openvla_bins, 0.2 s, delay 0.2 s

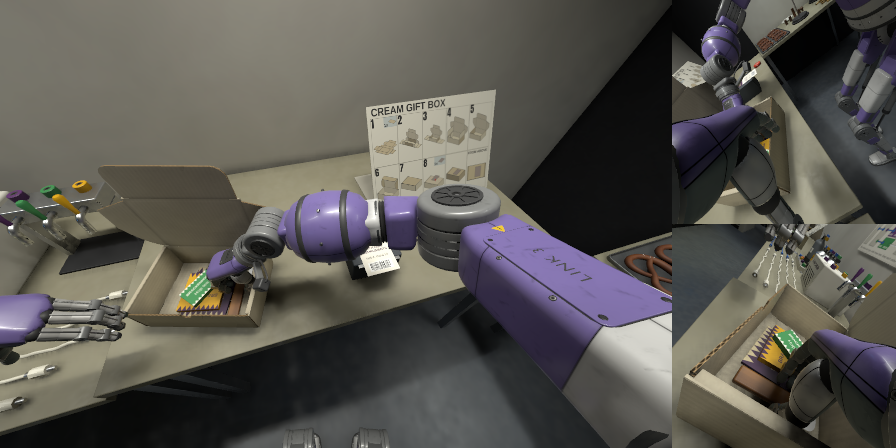R -231 148 525, -5 65 76, -100 -3 -4, 28, tips 15 25 124, 21 68 126, 4 68 125, -12 71 122. L -418 188 347, 0 64 76, -97 20 -17, 96, tips 15 22 117, 21 -116 118, 4 -117 119, -12 -118 116. Base. Head 0 50. Camera 520, 0 -64 -76

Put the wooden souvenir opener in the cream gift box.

128 128 128 128 128 128 96 128 128 128 128 128 128 127 127 129 128 128 128 128 128 128 128 128 128 255 128 128 128 128 128 128 128 128 128 128 128 128 128 128 128 128 128
